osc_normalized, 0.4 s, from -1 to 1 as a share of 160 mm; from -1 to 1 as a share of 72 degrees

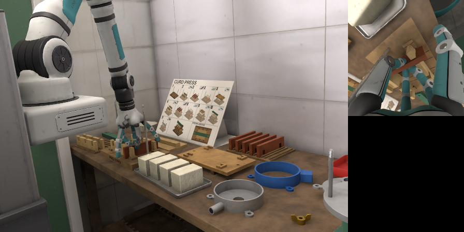R 414 161 69, 10 1 -100, 10 100 2, 7, tips 0 -13 147, 89 -29 145, 6 9 145, -7 9 145, -90 -29 145. Base. Camera -243 -822 423, 65 73 -21, 73 -68 -9

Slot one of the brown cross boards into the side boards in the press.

[-0.001, 0.002, 0.011, 0.000, 0.000, 0.000, 0.88, 0.000, -0.145, 0.093, 0.000, 0.000, 0.000, 0.019, 0.106, 0.053, -0.018, 0.100, 0.056, 0.000, 0.000, 0.000, 0.000, 0.000, 0.000]
